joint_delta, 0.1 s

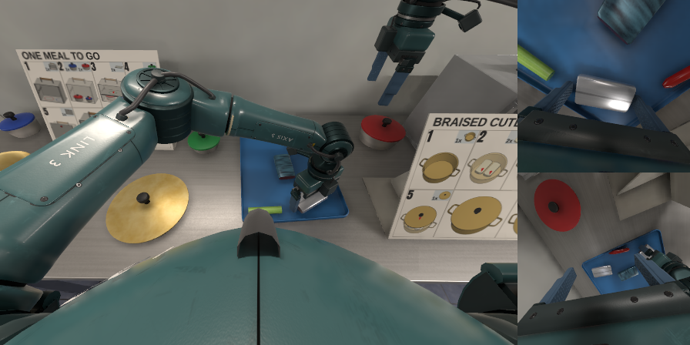R joints 115 42 -108 74 -72 95 -51, 540 -287 251, 0 0 -100, -99 15 0, 106. L joints 89 -13 -109 77 -86 72 -59, 372 -144 19, 0 0 -100, 52 -85 0, 107. Torso joints 405. Base. Head 0 52. Camera 104 0 475, 62 0 -79, 0 -100 0

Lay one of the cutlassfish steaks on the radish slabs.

L500500500500500500500496 B500500500
